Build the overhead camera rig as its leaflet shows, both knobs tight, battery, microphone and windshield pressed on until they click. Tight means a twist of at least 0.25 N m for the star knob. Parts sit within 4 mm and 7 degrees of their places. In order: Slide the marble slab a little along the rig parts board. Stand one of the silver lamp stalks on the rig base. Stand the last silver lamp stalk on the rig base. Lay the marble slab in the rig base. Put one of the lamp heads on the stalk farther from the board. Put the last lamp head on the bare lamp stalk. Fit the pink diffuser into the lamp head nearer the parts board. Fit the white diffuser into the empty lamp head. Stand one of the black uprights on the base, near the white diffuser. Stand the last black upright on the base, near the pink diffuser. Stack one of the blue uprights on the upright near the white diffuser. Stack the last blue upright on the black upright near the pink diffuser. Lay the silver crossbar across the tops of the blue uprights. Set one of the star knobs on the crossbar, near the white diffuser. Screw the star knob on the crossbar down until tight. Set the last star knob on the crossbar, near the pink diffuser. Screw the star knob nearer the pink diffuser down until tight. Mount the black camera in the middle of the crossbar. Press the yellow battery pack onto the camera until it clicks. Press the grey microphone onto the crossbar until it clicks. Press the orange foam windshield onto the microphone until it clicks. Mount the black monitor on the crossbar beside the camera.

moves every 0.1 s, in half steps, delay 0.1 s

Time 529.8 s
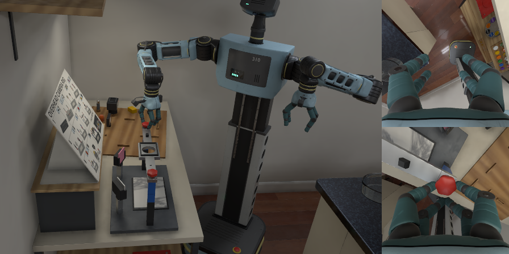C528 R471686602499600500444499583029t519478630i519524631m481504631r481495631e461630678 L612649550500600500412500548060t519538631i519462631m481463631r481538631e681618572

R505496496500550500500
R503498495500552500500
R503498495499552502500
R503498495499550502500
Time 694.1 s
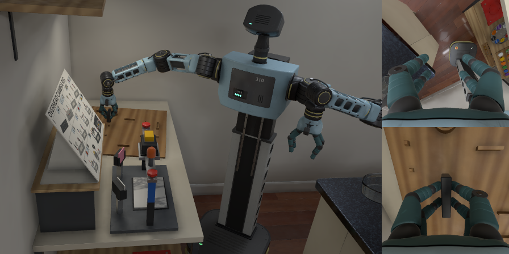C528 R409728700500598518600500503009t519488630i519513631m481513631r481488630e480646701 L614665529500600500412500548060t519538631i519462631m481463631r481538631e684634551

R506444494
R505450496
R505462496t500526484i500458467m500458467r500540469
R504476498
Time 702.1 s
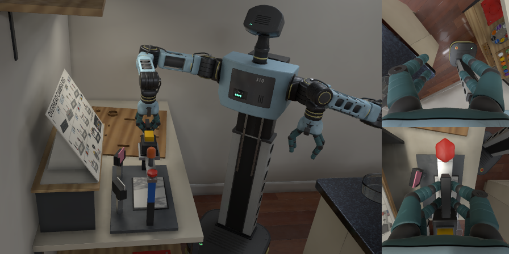C528 R470680580500599517599498515009t519488630i519513630m481513630r481488630e464626648 L615665529500600500412500548060t519538631i519462631m481463631r481538631e684634552

hold
Rt500513494i500475486m500475486r500523487
Rt500501500i500501500m500501500r500501500
Rt500498500i500502500m500502500r500498500
Rt500496500i500504500m500504500r500496500
Rt500490500i500509500m500509500r500489500
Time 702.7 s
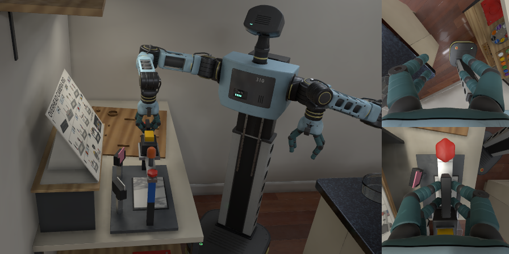C528 R470680580500599517599498515013t519486630i519516631m481516631r481486631e464626648 L615665529500600500412500548060t519538631i519462631m481463631r481538631e684634552

Rt500488501i500511500m500511500r500488500
Rt500492501i500508500m500508500r500491500
Rr500496500
Ri500501500m500501500
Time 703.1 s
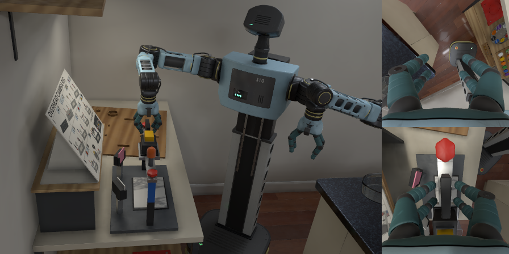C528 R470680580500599517599498515034t519475631i519525631m481525631r481475631e464626648 L615665529500600500412500548060t519538631i519462631m481463631r481538631e684634552

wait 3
R502488501
R502474501
R502458501
R501450503t500499500i500501500m500501500r500499500
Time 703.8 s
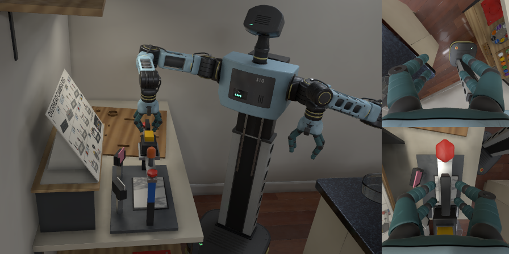C528 R470678580500599516599498515034t519475631i519525631m481525631r481475631e464626648 L615665529500600500412500548060t519538631i519462631m481463631r481538631e684634552

R498448511
R496452521t500494500i500505500m500506500r500495500
R492464542r500495500
R486480562497500501500t500494500i500506500m500506500r500494500
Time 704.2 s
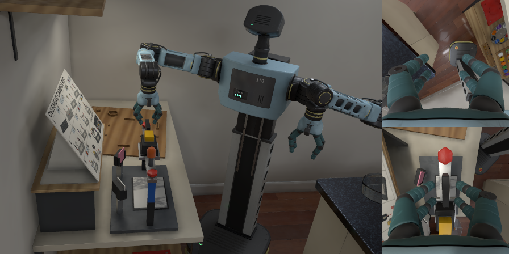C528 R470671581500599516599498515037t519473631i519527631m481527631r481473631e465623649 L615665529500600500412500548060t519538631i519462631m481463631r481538631e684634552

R480494582496500499500t500492500i500508500m500508500r500492500
R474500598496500499500t500495500m500506500r500494500
R473504607496500499500t500490500i500511500m500511500r500489500
R472504608496500499500t500495500i500506500m500506500r500494500
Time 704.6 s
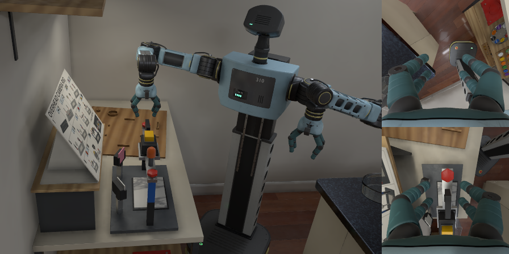C528 R466668595500599513599498515054t519464631i519535631m481535631r481465631e464626661 L615665529500600500412500548060t519538631i519462631m481463631r481538631e684634552

R472504608496500499500t500488500i500513500m500513500r500487500
R474502610497500501500t500495500i500505500m500505500r500495500
R474502610497500501500t500486500i500514500m500514500r500486500
R474502610497502501500t500495500i500506500m500505500r500494500
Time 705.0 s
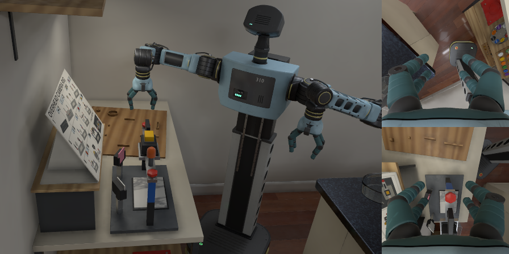C528 R461669613500600510599499515074t519454631i519545631m481545631r481455631e467632680 L615665529500600500412500548060t519538631i519462631m481463631r481538631e684634552

R475502608496502499500t500486500i500515500m500515500r500485500
R476502603t500495500i500506500m500506500r500494500
R479502591497500501500t500489500i500512500m500513500r500488500
R481502576t500495500i500506500m500507500r500493500e541512551
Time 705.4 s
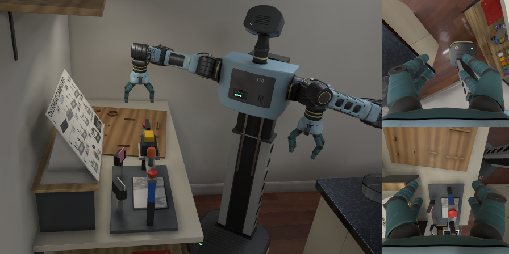C528 R456670630500600507599499514098t519442632i519557631m481557631r481443631e475638695 L614665529500600500412500548060t519538631i519462631m481463631r481538631e684634551

R487502556499500502500t500493500i500508500m500508500r500492500
R491502539
R495500523
R498500511500500500500
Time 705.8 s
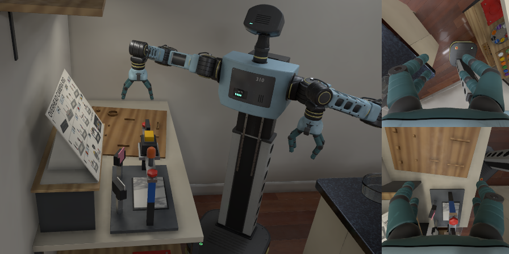C528 R453670640499600506599500515112t519435631i519565631m481566631r481435631e481641703 L615665529500600500412500548060t519538631i519462631m481463631r481538631e684634551

hold
hold
hold
hold
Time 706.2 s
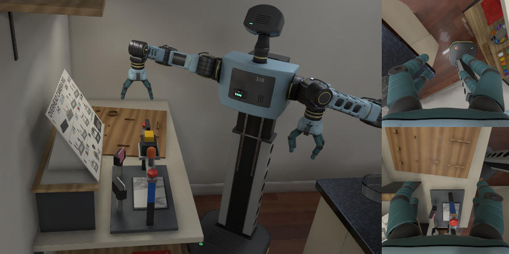C528 R453670640500600506599500514112t519434631i519566631m481566631r481434631e481641703 L614665529500600500412500548060t519538631i519462631m481463631r481538631e684634551

hold
hold
hold
hold
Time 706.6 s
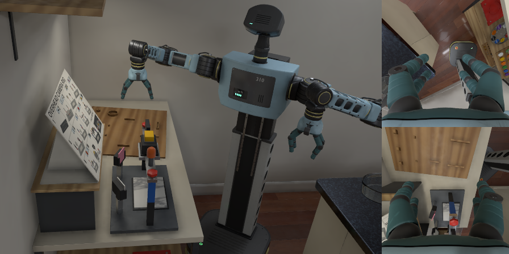C528 R453670640500600506599500514112t519434631i519566631m481566631r481434631e481641703 L614665529500600500412500548060t519538631i519462631m481463631r481538631e684634552

hold
hold
hold
hold
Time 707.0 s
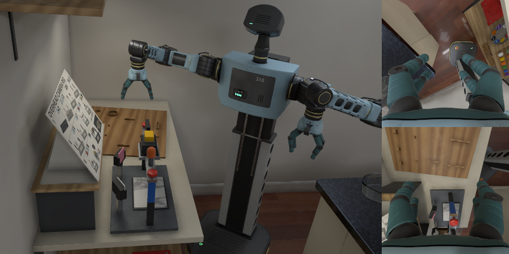C528 R453670640500600506599500514112t519434631i519566631m481566631r481434631e481641703 L614665529500600500412500548060t519538631i519462631m481463631r481538631e684634552

done
